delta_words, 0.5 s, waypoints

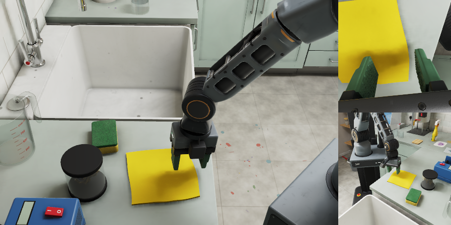R 50 664 575, -9 100 -1, 98 9 17, 56. Camera 709, 0 67 75, 100 -1 0

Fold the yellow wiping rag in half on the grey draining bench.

R right 1 down 34 away 1 tipaway 0
